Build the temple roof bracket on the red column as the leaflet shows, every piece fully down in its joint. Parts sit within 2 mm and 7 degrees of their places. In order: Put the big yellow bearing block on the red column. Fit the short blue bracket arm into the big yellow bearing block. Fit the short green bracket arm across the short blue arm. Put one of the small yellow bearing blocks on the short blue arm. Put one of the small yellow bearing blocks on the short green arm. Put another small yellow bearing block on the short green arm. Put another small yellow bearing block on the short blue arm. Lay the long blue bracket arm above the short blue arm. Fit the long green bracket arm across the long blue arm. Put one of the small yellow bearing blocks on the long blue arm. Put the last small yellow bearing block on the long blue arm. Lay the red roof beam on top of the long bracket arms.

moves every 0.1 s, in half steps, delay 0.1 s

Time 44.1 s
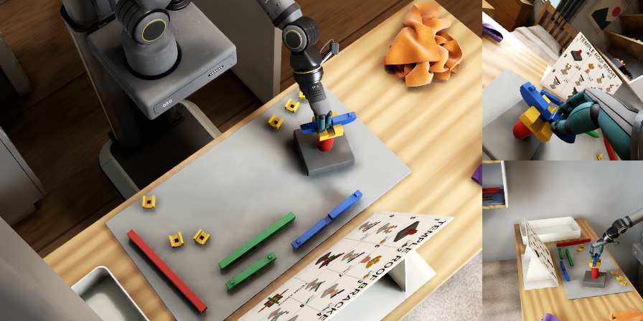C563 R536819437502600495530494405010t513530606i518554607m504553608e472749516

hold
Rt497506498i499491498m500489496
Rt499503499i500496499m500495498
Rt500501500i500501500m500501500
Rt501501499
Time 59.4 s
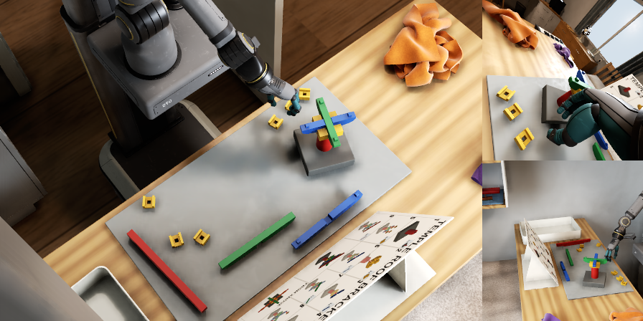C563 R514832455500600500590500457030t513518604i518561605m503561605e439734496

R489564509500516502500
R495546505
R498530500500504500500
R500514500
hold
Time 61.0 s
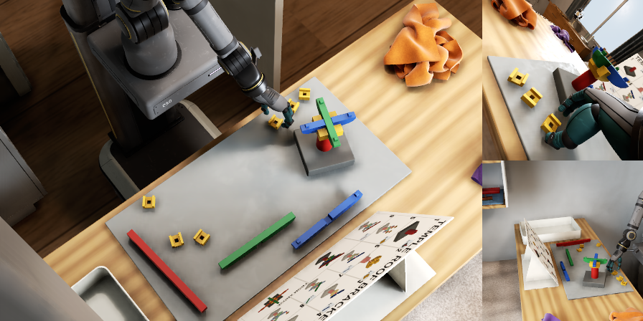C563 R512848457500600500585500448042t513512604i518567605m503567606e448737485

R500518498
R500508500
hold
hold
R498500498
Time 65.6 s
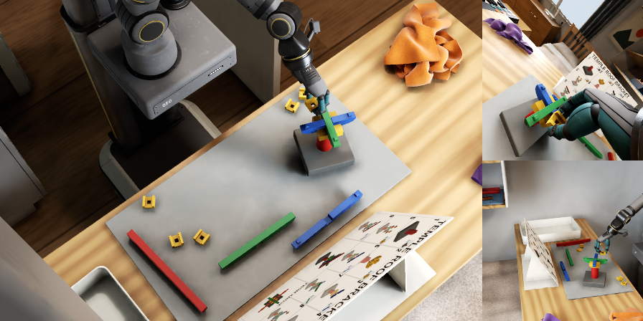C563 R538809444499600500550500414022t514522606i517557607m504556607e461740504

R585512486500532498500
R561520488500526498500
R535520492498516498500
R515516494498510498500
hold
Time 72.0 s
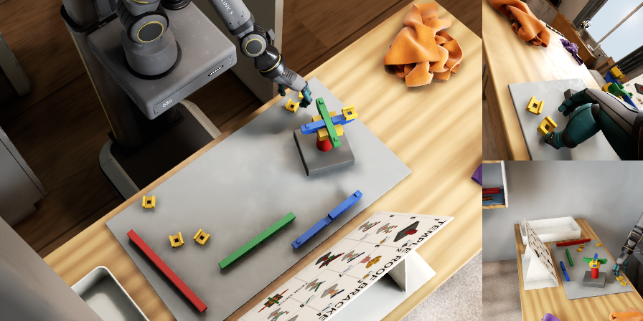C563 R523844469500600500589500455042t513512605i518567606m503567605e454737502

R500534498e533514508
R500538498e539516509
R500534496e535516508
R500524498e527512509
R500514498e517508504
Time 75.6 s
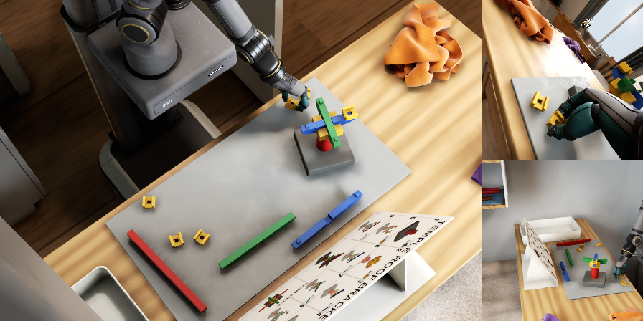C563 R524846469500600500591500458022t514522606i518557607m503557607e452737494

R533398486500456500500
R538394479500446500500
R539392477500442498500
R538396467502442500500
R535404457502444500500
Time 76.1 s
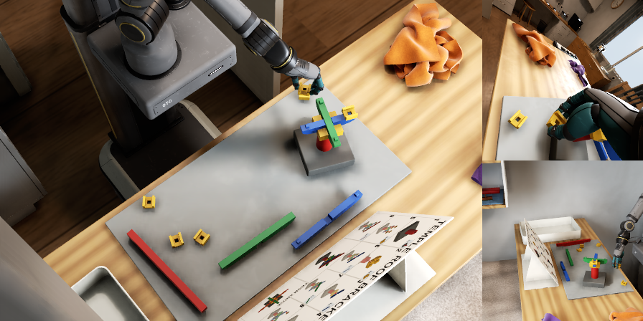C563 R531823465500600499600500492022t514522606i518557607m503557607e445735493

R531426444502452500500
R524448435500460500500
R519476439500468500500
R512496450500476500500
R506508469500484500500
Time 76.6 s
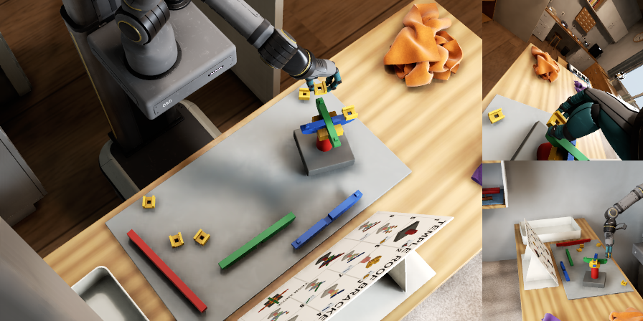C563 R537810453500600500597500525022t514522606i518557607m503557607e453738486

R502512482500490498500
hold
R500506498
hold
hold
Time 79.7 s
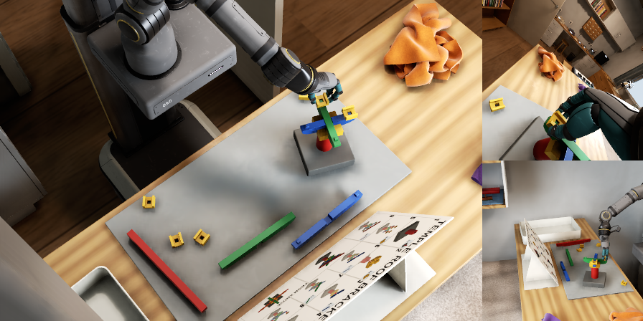C563 R537816451500600500595500531023t513521606i519557607m503557607e455739483

Rt500499500i500501500m500501500
Ri500503500m500502500
R498498498t500500499i500503500m500503500
R498494500t500499500i500503500m500503500
R498486500498500500500t500494499i499505499m500506499
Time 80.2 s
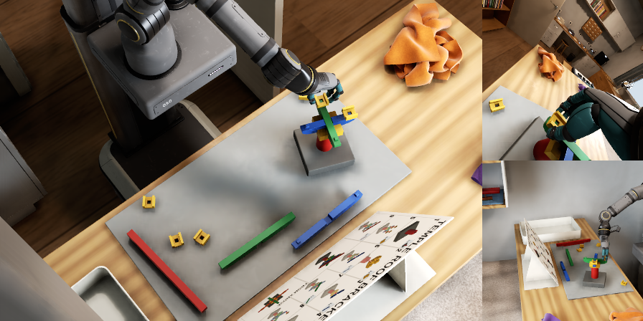C563 R537815451500600500595499531028t513519606i519560607m503559607e455739483

R498476496t500492499i499507499m500509499
R486470486i499507499
R468472470500498500500t499496499i500504499m501504499
R441482445t499499499m501500499
R416494424
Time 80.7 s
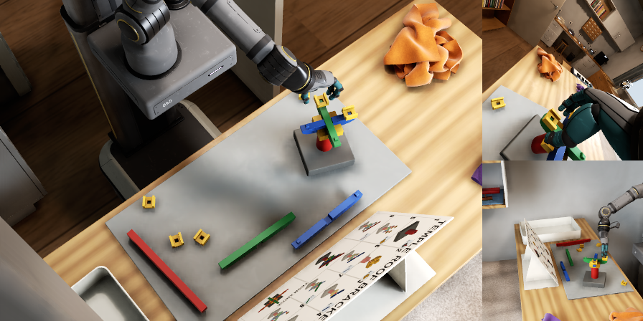C563 R533810446500600500595500532043t513511605i518567605m503568605e453738484

R398508408500498500500
R389522403i500499500
R387538403502498502500
R387550403502498502500
R390558405500498502500
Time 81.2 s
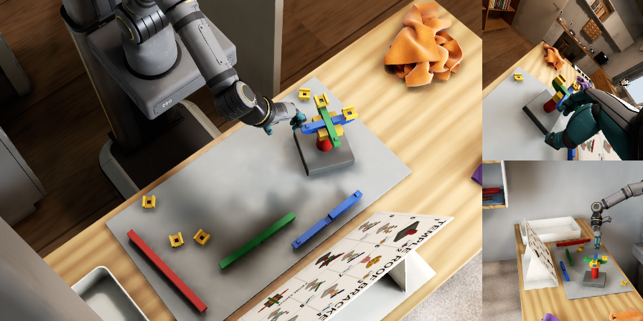C563 R509816426500600500594500533042t513512604i518567605m504567605e449740477

R392564407
R392564409500498500500
R392564409500498500500
R390560409
R390556407498498502500
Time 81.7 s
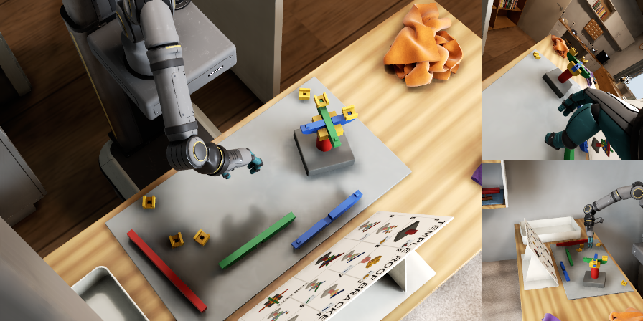C563 R485830406501600500594499535042t513512604i518566605m504567605e448747462

R388552407
R390548407
R396544412500498500500
R406538421
R424530437
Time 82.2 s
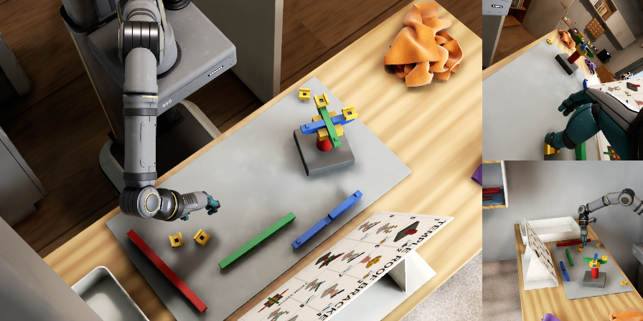C563 R462840386500600501593500536042t513512604i518566605m504567605e442763445

R442522451
R462514466
R475508479
hold
R496502497
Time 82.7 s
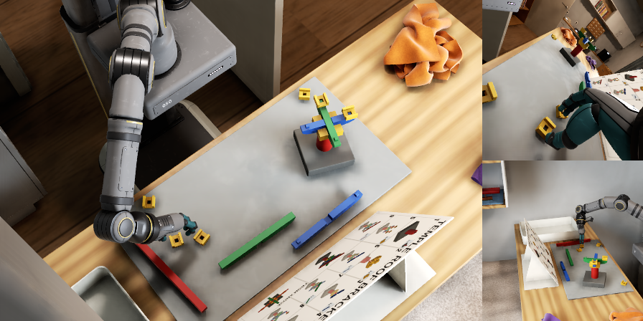C563 R453843379500600501593500536042t513512604i518566605m504567605e437771440

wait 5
R502498500
hold
hold
R502510500
R502522500
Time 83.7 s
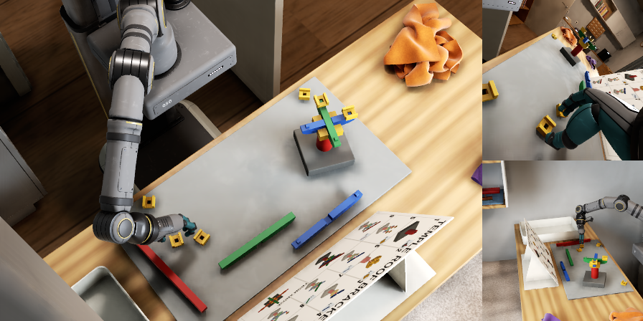C563 R453844379500600500593500536042t513512604i518566605m504567605e437772440

R502534500500498500500
R500538500
R500534500
R500526502
hold
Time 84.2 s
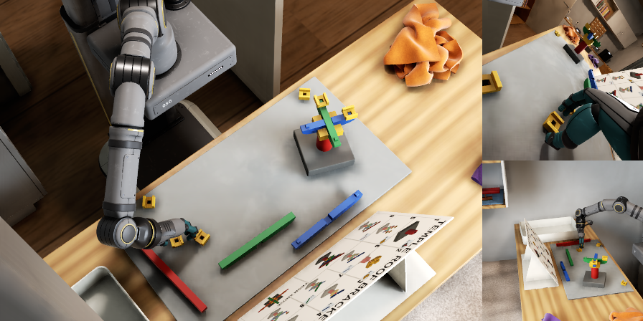C563 R453851379500600500593500537042t513512604i518566605m504567605e437775438

R500506500
hold
hold
hold
R500502500t501510500i500489500
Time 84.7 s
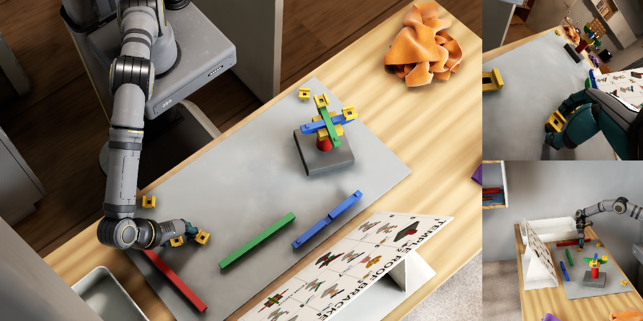C563 R453851379500600500593499537042t513512604i518566605m504567605e437775438

Rt502515500i500491501m500492500
Ri500491500m499491501
Ri500492499
Rt501511499i500489499m499495501
Rt502517497m500496500
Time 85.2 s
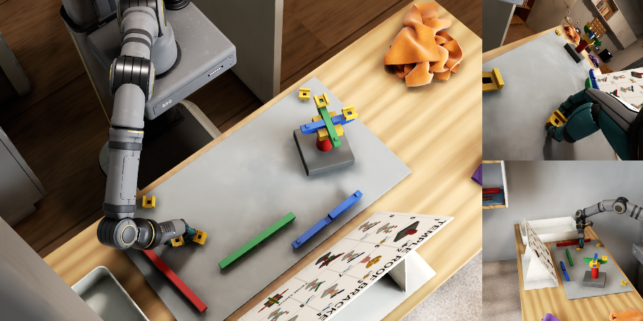C563 R453851379500600500593500537024t514521605i518558606m503558606e437775438

Rt502523495m500495500
Rt502526493m500494500
Rm500493500
Rt501524493m500492499
hold
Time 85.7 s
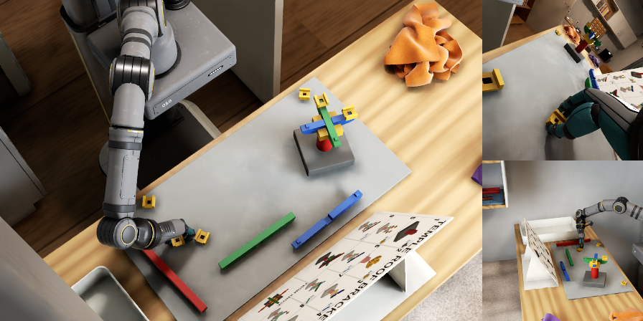C563 R453851379500600500593500537022t514524606i519559607m503559608e437775438

hold
R502492500
R506480503e511488507
R526464513
R552450526500502500500
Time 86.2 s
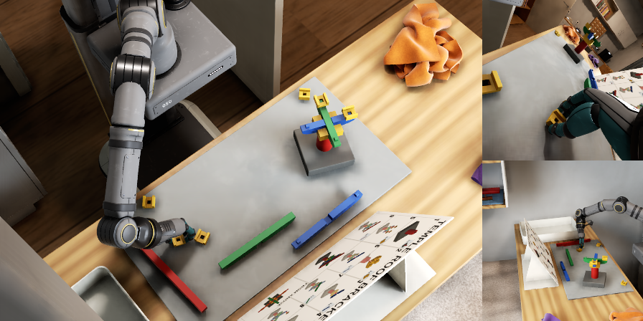C563 R454849380500600500593500537022t514525606i519560608m502560609e438773439

R584442542
R609438553
R625438563500502500500
R631440566
R631440568500504500500
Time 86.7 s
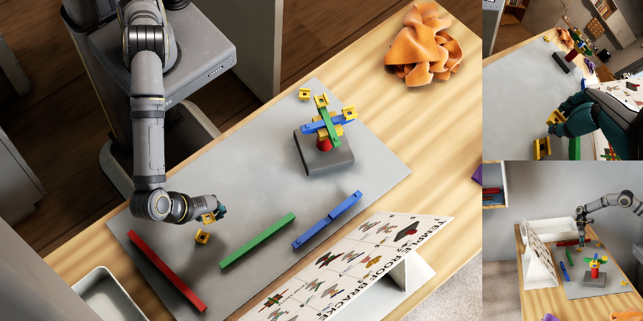C563 R477836391500600499594500535022t514525606i519560608m502560609e447758450

R629440567502504500500
R629438569502504500500
R629440569502504500500e535468554
R629444569500504500500e537474552
R631448568
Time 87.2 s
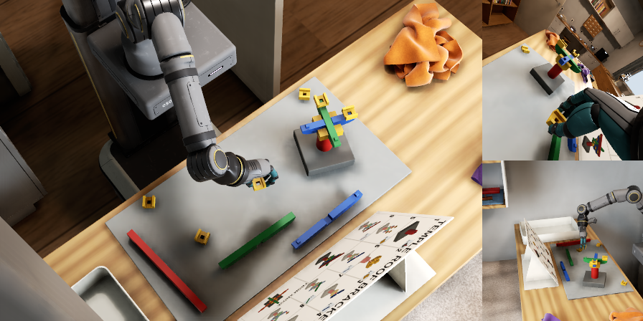C563 R506823406499600500595501532022t514525606i519560608m502560609e455749463

R633452568
R633454568
R625460565
R614468559
R592478547
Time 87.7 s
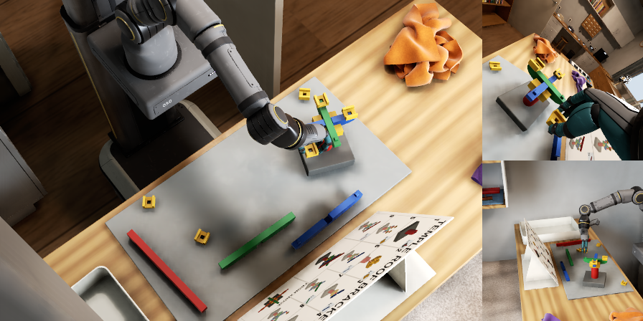C563 R534813420499600500595501532022t514525606i519560608m502560609e463749469

R573486537
R547496524500502498500
R528502515
R513504504
hold
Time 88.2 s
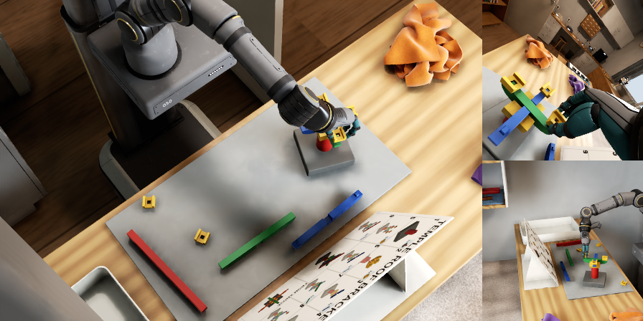C563 R545812426499600500595501531022t514525606i519560608m502560609e467751470

hold
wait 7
R496498500
hold
hold
R500500498
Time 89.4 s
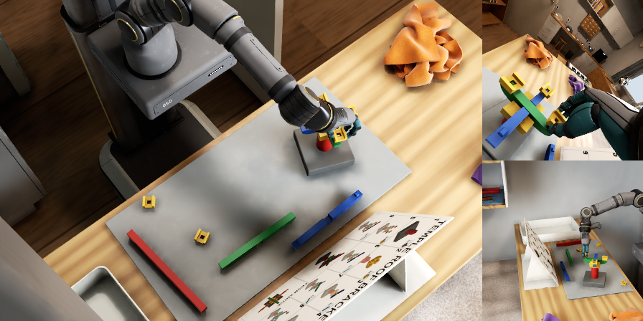C563 R545812426500600500595500531022t514525606i519560608m502560609e467751470

hold
hold
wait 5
R496500499
R494500499500500496500
R492500499497500494500
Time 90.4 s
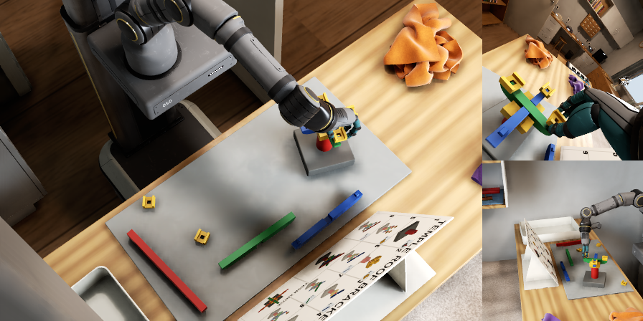C563 R545812426500600500595500531022t514525606i519560608m502560609e467751470

R492500499497500492500
R492500499497500494500
R494502497
R498504498
R500508498
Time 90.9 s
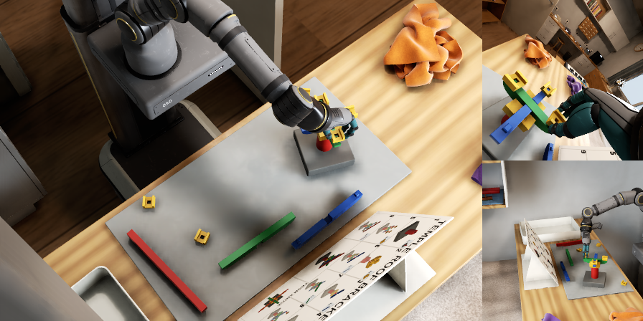C563 R543813426504600498595497531022t514525606i519560608m502560609e465749471

R500512500
R498512500
R498508500
hold
hold
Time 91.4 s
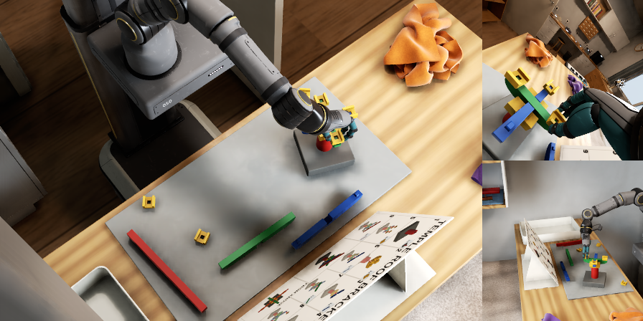C563 R544815426504600498595497531022t514525606i519560608m502560609e465750470

Rt498503498
R500500498t499501499i500494499m500496499
Rt500501500i500501500m500501500
Rt501503500i500504500
Rt501502500i500504500m500504500
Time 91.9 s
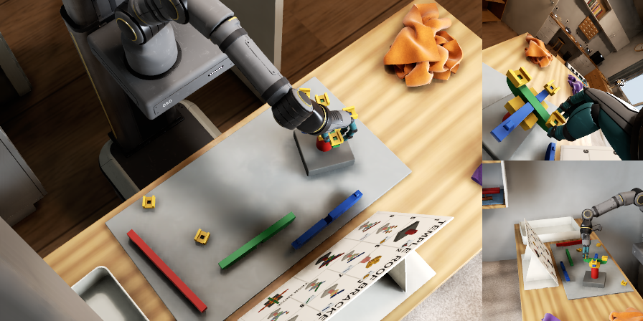C563 R544815426504600498595497531026t513522606i519561607m502560609e465750470

R498498500t501500500i500503500m500503500
R498494500t500498500i500504500m500504500
R498484500t500493499i499504499m501504498
R498476498t499490498i499505498m501506497
R487476492500502500500t499491498
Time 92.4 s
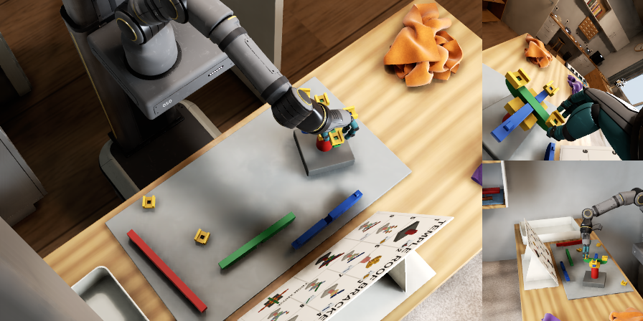C563 R543813426504600498595497531036t514517606i518566606m503566607e465749471

R472480483500508500500i500502499m500502499
R442494469500516500500m500499500
R416504456500524500500i500499500m500498500
R392522441502532502500m500499499
R381532434502536502500
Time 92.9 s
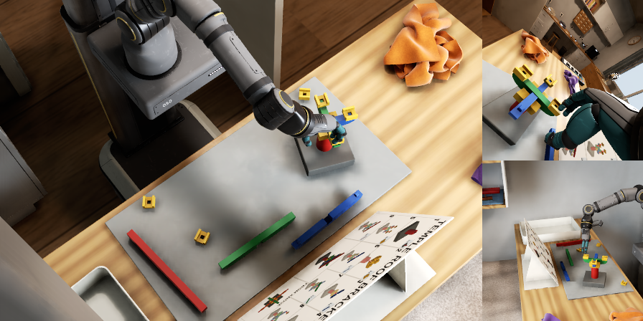C563 R530812419504600498598497519043t513512604i518567606m503567606e458745472

R376544429502540502500e466486502
R377552431502542502500
R379560430502544504500
R383566430502544504500
R384568428500544502500
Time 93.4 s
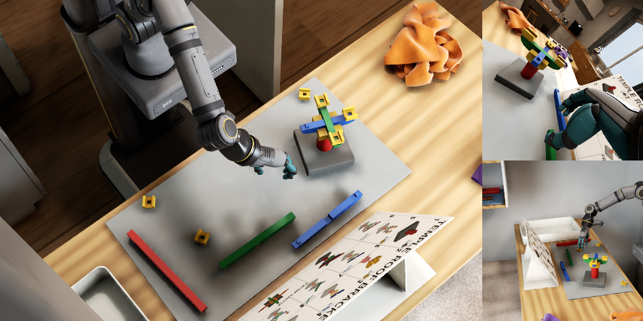C563 R504824404502600499599498487043t513511604i518567606m503567605e452743470

R386570427500542502500t500501500
R386566425500538502500
R388562427502536502500
R399552432502530502500
R412544440500526502500
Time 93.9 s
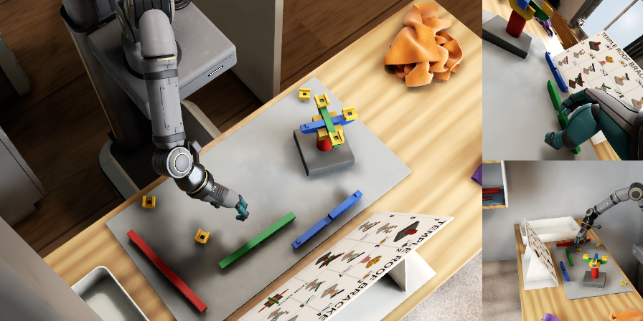C563 R479838388501600500591500459042t513512604i518567606m503567605e448748461

R430532452500522502500
R447524464500518500500
R467514478500514500500e501512488
R482508488500510500500
R493502495
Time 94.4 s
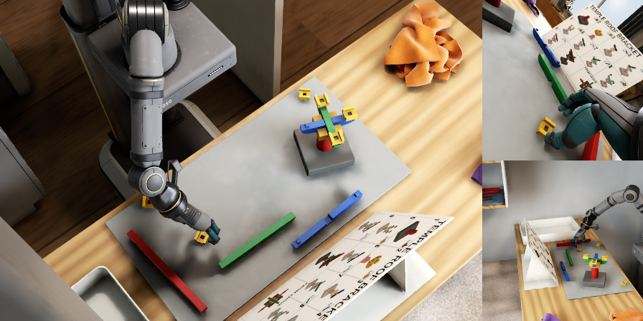C563 R468843381500600500585500447042t513512604i518567606m503567605e447752456

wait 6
R502500500
hold
hold
R502500500500494500500
R500500500500486500500
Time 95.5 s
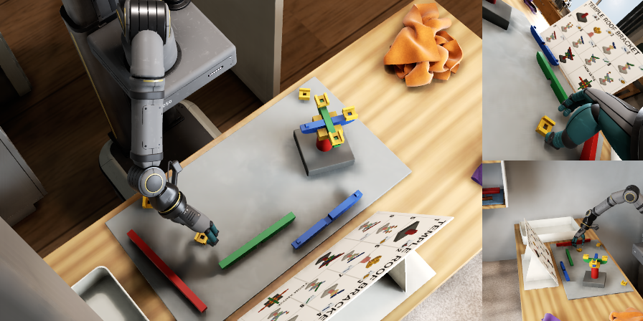C563 R468844380500600500585500447042t513512604i518567606m503567605e447752456

R500506500500474500500
R500516502500470500500
R502530502500474500500
R502540502500484500500
R502538500
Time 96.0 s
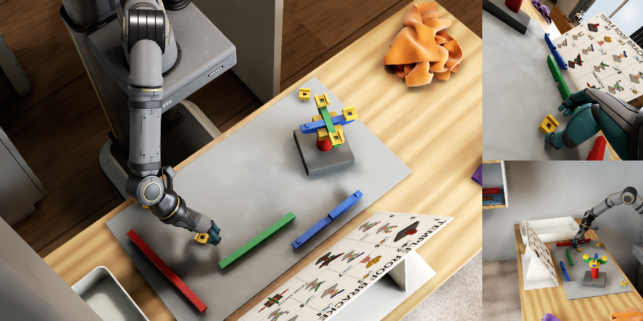C563 R468848381500600500593500463042t513512604i518567606m503567605e446756451

R500530500
hold
hold
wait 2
Rt501512500i500489500m500490501
Rt501515501i500490501
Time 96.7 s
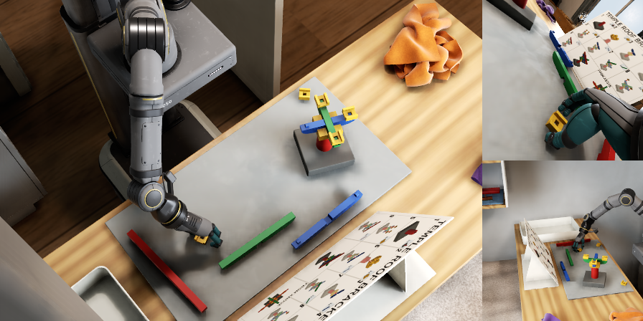C563 R468852381500600500593500464042t513512604i518567606m503567605e446758450

Rt501513500i500490500m500490500
Rt501508500i500491499m500493499
Rt501512498i500487498m501490498
Rt501517496m501489498
Rt501520495
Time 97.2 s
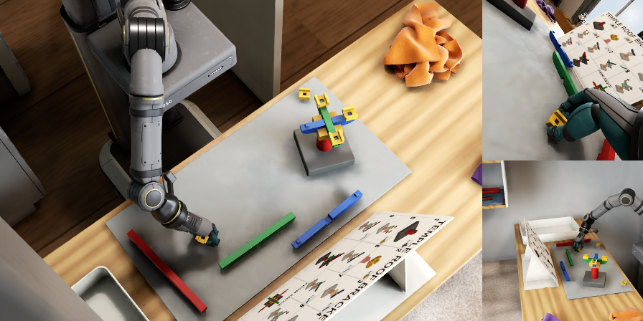C563 R468852381500600500593500464023t514521606i519556607m504556606e446758450

Rt501522494
Rt501525494
Rt500526493
hold
hold
R502490500
